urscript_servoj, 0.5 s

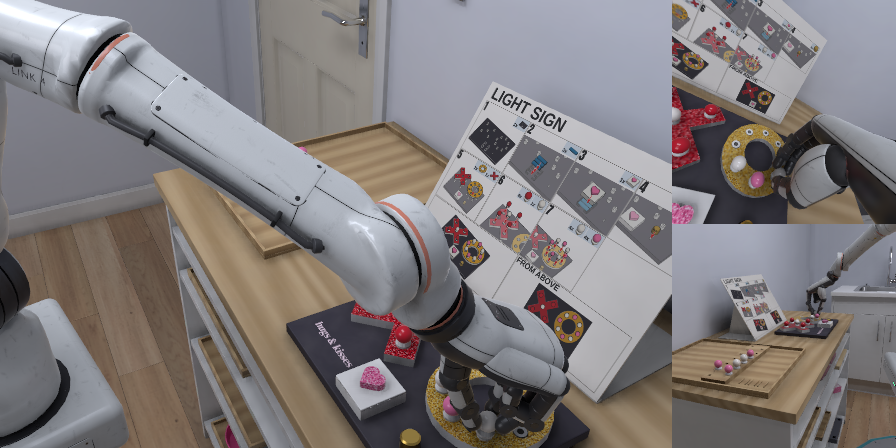R joints 55 15 103 24 39 -64, 484 -457 67, 0 0 -100, 91 -41 0, 10, tips 22 51 176, 34 82 178, 9 83 178, -14 61 79, -31 59 72. Torso joints 386. Base. Camera 51 -742 639, 51 67 -54, 79 -61 0
servoj([0.9601, 0.2689, 1.7918, 0.4111, 0.6768, -1.1202])
rq_move(236)
set_thumb([0.022, 0.051, 0.176])
set_index([0.034, 0.082, 0.178])
set_middle([0.009, 0.083, 0.178])
set_ring([-0.014, 0.061, 0.079])
set_little([-0.031, 0.059, 0.072])
set_torso([0.386])
set_base([0.000, 0.000, 0.0000])

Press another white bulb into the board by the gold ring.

servoj([0.9542, 0.2781, 1.7994, 0.4055, 0.6583, -1.1107])
rq_move(254)
set_thumb([0.026, 0.080, 0.165])
set_index([0.031, 0.067, 0.172])
set_middle([0.008, 0.071, 0.172])
set_ring([-0.015, 0.062, 0.079])
set_little([-0.030, 0.059, 0.072])
